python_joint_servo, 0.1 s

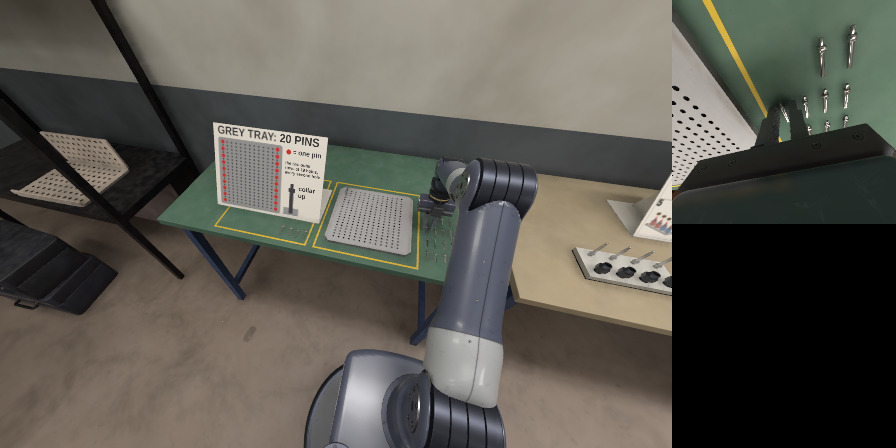R joints 2 61 54 0 76 -2, 616 -17 14, -18 0 -98, 1 -100 0, 16. Torso joints 493. Base. Camera 17 172 665, 62 16 -77, 25 -97 0
arm.servo_j([0.028, 1.058, 0.945, -0.006, 1.318, -0.039])
arm.gripper.move(0.016)
torso.move(0.493)
base.move(0.000, 0.000, 0.000)

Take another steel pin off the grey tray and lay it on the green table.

arm.servo_j([0.031, 1.014, 0.985, 0.008, 1.284, -0.084])
